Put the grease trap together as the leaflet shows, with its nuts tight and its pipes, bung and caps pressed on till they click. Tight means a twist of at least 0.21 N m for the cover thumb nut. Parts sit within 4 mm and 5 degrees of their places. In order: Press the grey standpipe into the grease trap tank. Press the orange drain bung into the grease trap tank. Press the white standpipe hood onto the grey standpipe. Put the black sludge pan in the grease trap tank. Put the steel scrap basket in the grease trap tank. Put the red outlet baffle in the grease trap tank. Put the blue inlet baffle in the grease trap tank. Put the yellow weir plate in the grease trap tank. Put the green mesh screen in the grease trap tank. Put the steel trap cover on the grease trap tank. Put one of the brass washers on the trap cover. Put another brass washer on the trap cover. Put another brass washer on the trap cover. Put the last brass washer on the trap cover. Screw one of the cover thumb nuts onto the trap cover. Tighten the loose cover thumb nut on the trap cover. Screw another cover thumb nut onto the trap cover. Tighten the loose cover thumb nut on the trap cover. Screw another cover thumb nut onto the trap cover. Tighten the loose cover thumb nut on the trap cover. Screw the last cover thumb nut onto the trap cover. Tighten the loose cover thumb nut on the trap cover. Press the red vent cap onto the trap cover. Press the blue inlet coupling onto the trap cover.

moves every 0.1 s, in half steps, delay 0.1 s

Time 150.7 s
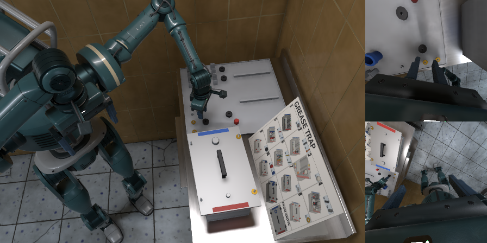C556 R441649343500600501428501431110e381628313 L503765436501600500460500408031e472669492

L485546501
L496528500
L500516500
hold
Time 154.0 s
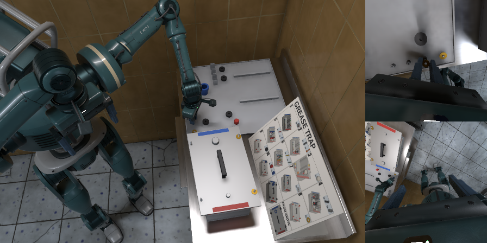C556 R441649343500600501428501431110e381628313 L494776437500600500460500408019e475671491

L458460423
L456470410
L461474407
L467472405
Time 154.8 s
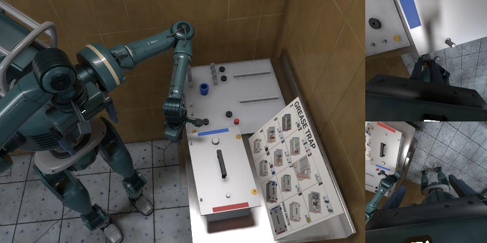C556 R441649343500600501428501431110e381628313 L480759400500600501461500408019e490691474

L503468402
L512468401
L521468401
L529468404
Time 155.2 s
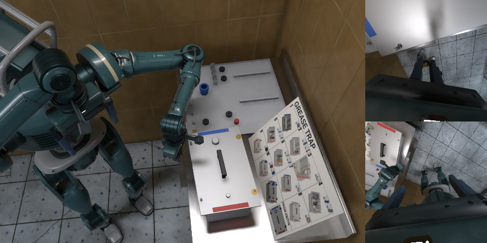C556 R441649343500600501428501431110e381628313 L480752378500600501461501408019e498700452

L536470407
L542470411
L550470414e503486422
L555474415e499480424
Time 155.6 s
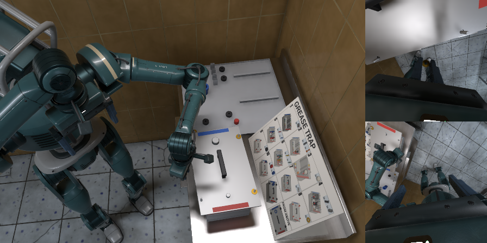C556 R441649343500600501428501431110e381628313 L488745358500600501461501408019e500701431

L558480421e495482429
L554492434e491486439
L544502450
L527514473
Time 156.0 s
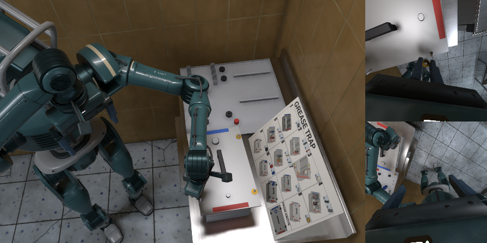C556 R441649343500600501428501431110e381628313 L500741340500600501460501408019e499698415

L511520490
L504516500
L501508502
L500504500
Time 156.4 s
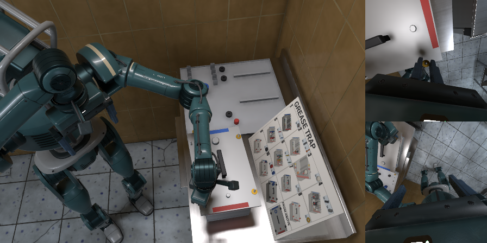C556 R441649343500600501428501431110e381628313 L503744337500600501460501408019e498698411

L500502500
hold
hold
hold
L498500501498500501500
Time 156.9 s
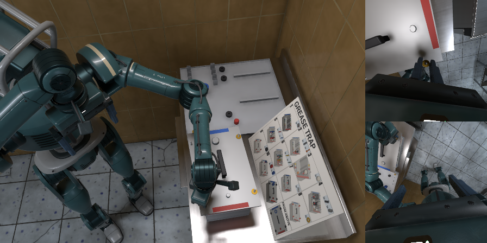C556 R441649343500600501428501431110e381628313 L503744337500600501460501408019e498698411

L492500502
L490500503
L490500503
L488500504499500503500
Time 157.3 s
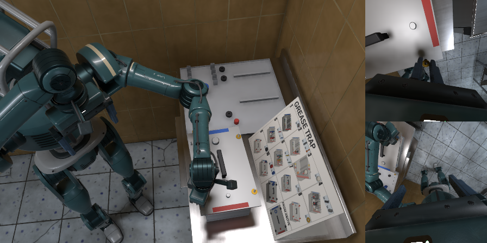C556 R441649343500600501428501431110e381628313 L502744337500600500460500408019e498699412

L492502502
L498506501
L500508500
L500510500
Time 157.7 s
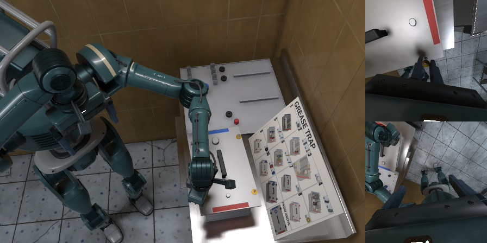C556 R441649343500600501428501431110e381628313 L500745337499600499460499408019e498699413

L500512500
L500512500
L500512500
L499510498
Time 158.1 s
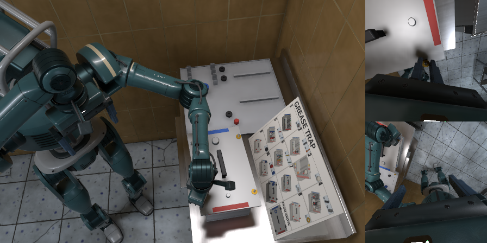C556 R441649343500600501428501431110e381628313 L500747338499600499460499408019e498700413

L499510498
L500512500
L501512502
hold
